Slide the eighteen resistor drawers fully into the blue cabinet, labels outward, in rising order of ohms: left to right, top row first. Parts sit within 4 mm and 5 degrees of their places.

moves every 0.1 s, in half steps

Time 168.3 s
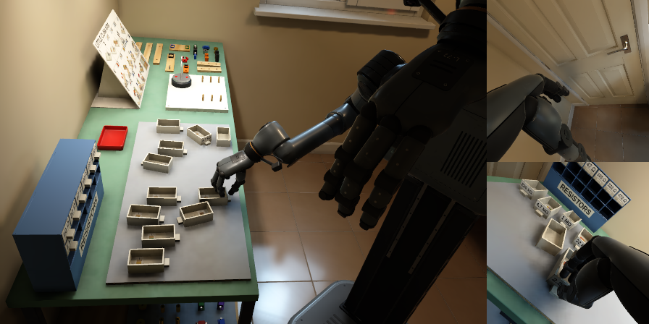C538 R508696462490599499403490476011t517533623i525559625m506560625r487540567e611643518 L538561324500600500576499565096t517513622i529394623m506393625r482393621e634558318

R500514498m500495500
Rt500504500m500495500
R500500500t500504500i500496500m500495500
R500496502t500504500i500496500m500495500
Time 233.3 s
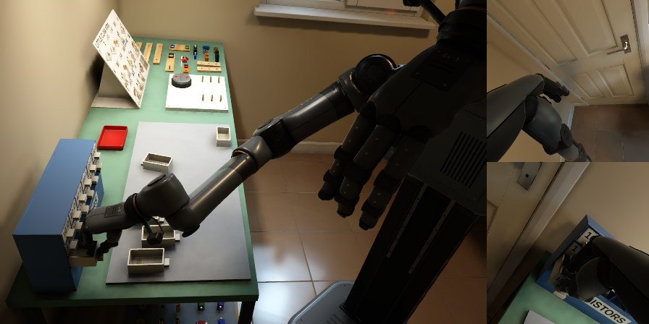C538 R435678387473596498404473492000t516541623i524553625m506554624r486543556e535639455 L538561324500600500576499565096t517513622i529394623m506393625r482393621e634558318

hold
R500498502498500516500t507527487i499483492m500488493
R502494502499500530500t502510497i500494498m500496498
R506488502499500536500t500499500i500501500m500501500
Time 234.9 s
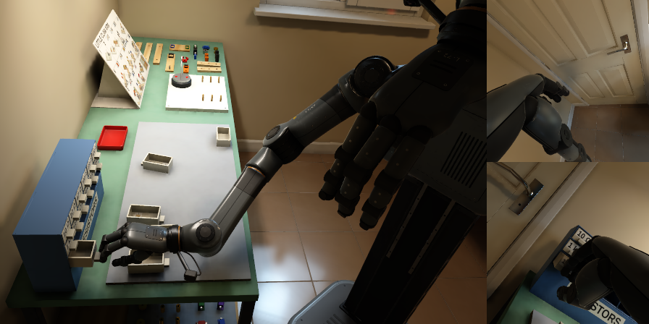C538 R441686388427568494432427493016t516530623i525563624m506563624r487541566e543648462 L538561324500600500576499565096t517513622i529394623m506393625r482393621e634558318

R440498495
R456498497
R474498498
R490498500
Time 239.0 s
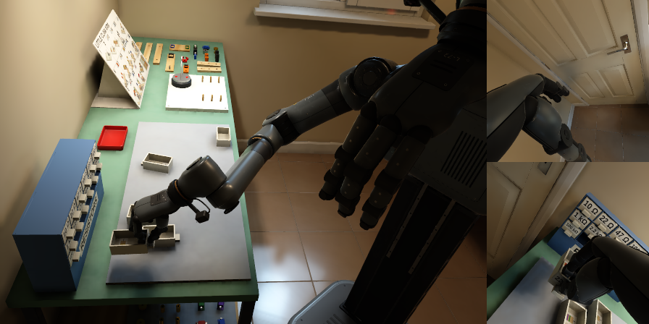C538 R458681401485599498402484484000t517539623i524553624m506552624r487541564e542644479 L538561324500600500576500565096t517513622i529394623m506393625r482393621e634558318

R426484507498504510500t505532483r500500497
R446492501498502506500m500484490
R474498498r500500497
R494498498
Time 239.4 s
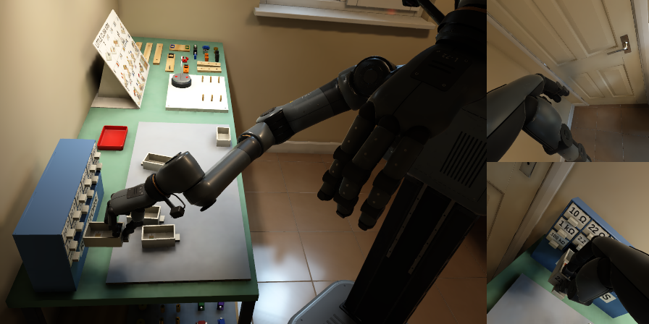C538 R445678402480598497403480486000t517539622i524553624m506552624r487541561e538642475 L538561324500600500576499565096t517513622i529394623m506393625r482393621e634558318

hold
Rr500501498
hold
hold
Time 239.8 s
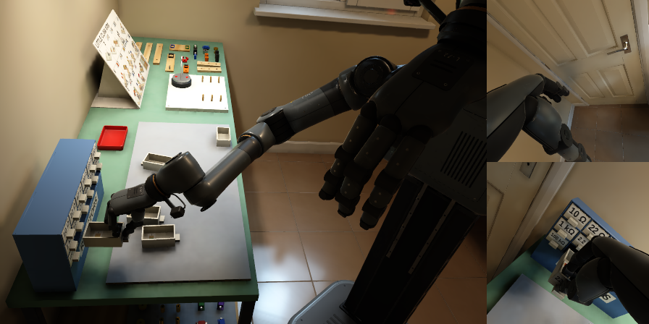C538 R445678402480598497403480486000t517539622i524553624m506552624r487542558e538642475 L538561324500600500576499565096t517513622i529394623m506393625r482393621e634558318

R500502500r500501498
hold
hold
hold
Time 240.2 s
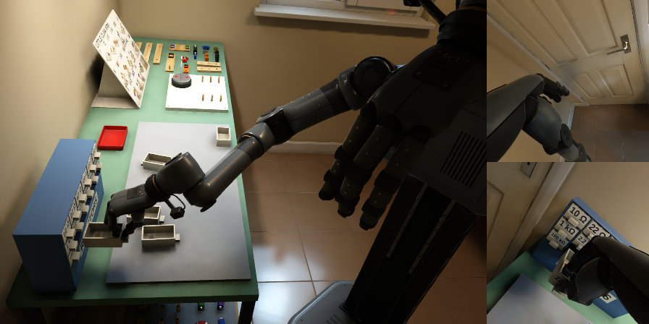C538 R445679402480598497403480486000t517539622i524553624m506552624r486543556e538642475 L538561324500600500576499565096t517513622i529394623m506393625r482393621e634558318

R494498502498498502500
R488498502498494506500
R484498500
R484498498
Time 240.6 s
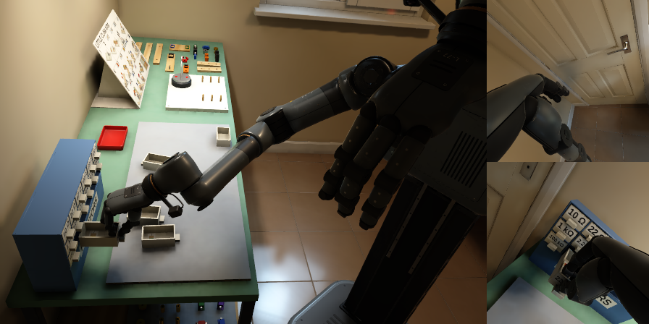C538 R443678402477597496404477484000t517539622i524553624m506552624r486543556e538641475 L538561324500600500576499565096t517513622i529394623m506393625r482393621e634558318

R484498496
R484500498
R478500498
R474498498500500502500
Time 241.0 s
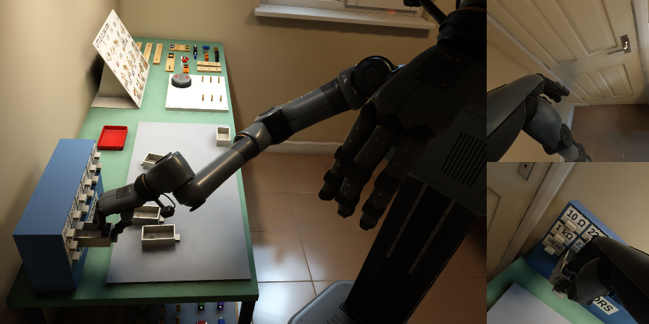C538 R438679401477597496404477484000t517539622i524553624m506552624r486543556e536640473 L538561324500600500576499565096t517513622i529394623m506393625r482393621e634558318

R472498498498500510500
R474500498498500516500
R486500498498500514500
hold
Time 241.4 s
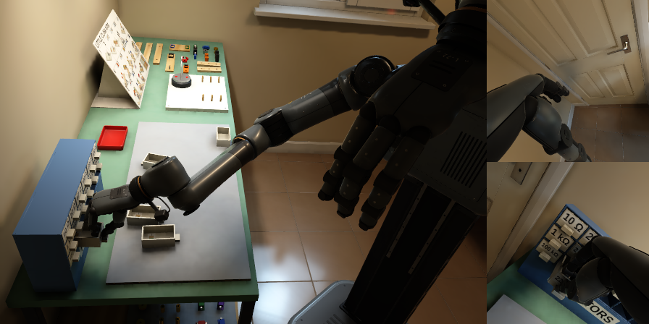C538 R434679401470595495406469484000t517539622i524553624m506552624r486543556e536640470 L538561324500600500576499565096t517513622i529394623m506393625r482393621e634558318

hold
R500498500
R500498500500500502500t504524489i499485494m500488494
R502496500498502514500t501509497i500495498m500496498
R506492502496504526500t500499500i500501500m500501500
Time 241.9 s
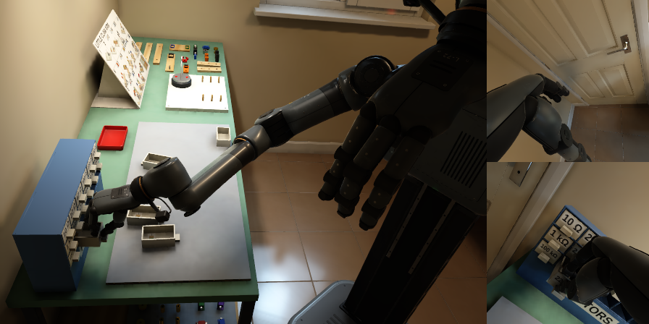C538 R434678401465594495408465484000t517539622i524554625m506552624r486543556e537641471 L538561324500600500576499565096t517513622i529394623m506393625r482393621e634558318

R506488502497504532500t500499500
R506480500497504534500t500498500i500501499m500501499
R510478500497506534500t500498500i500501500m500501499
R518482500495506534500t500496499i501506499m500506499r500499502
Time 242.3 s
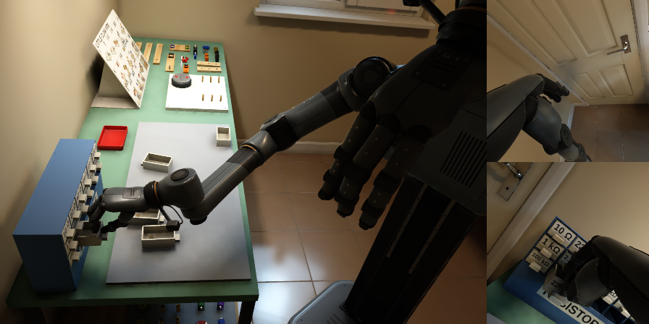C538 R435674401444583494418444488003t517536623i524556624m506555624r486543556e542646473 L538561324500600500576499565096t517513622i529394623m506393625r482393621e634558318

R530494503495504532500t500494500i501508500m500508500r500499505
R542510503497504530500t500496501r500497506e526518522
R548532505498504520500r500498506
R544550505t500499501r500499505
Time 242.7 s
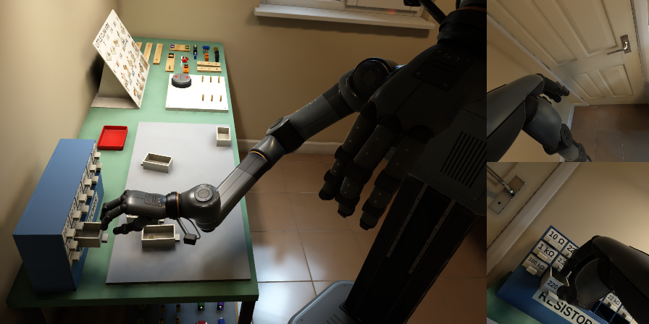C538 R441674401429570494430429492015t517531623i525563624m506562624r487540561e548650477 L538561324500600500576499565096t517513622i529394623m506393625r482393621e634558318

R526558502r500500504
R502554500
R474534498
R450512497
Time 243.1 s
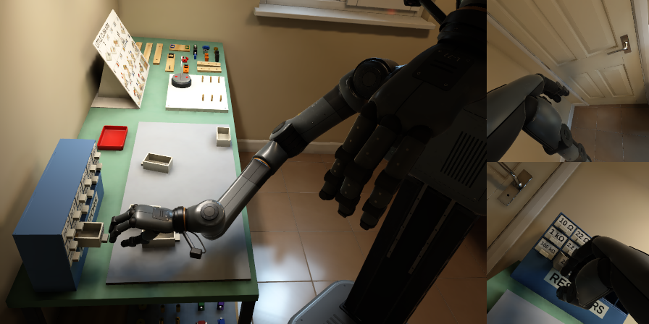C538 R443686402428569494431428492016t517530624i525564624m506563624r487540566e549652475 L538561324500600500576499565096t517513622i529394623m506393625r482393621e634558318

R438500495
R442498495
R458496497r500500501
R476498498
